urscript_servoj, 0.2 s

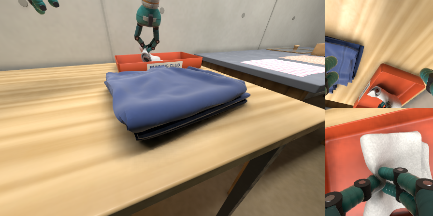R joints 105 40 -63 48 -107 71 -52, 767 -167 93, 41 6 -91, -9 -99 -11, 0, tips 0 -6 143, 12 7 145, -12 10 145. L joints 113 57 -65 84 101 -85 -102, 593 99 202, 13 -28 -95, 91 41 1, 110, tips 0 64 146, 12 -62 147, -12 -63 147. Torso joints 401. Base. Head -20 32. Camera 182 -31 150, 80 -29 -53, -34 -94 0
servoj([1.8324, 0.6955, -1.1082, 0.8315, -1.8692, 1.2372, -0.9136]) # right
rq_move(255) # right
set_thumb([0.000, -0.006, 0.143]) # right
set_index([0.012, 0.007, 0.145]) # right
set_middle([-0.012, 0.010, 0.145]) # right
servoj([1.9704, 1.0031, -1.1314, 1.4727, 1.7557, -1.4752, -1.7753]) # left
rq_move(32) # left
set_thumb([0.000, 0.064, 0.146]) # left
set_index([0.012, -0.062, 0.147]) # left
set_middle([-0.012, -0.063, 0.147]) # left
set_torso([0.401])
set_base([0.000, 0.000, 0.0000])
set_head([-0.3485, 0.5593])

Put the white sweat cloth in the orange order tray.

servoj([1.8433, 0.6487, -1.1356, 0.7956, -1.9001, 1.2379, -0.8820]) # right
set_thumb([0.000, 0.019, 0.127]) # right
set_index([0.012, -0.013, 0.134]) # right
set_middle([-0.012, -0.010, 0.135]) # right
rq_move(31) # left
set_thumb([0.000, 0.065, 0.146]) # left
set_index([0.012, -0.062, 0.146]) # left
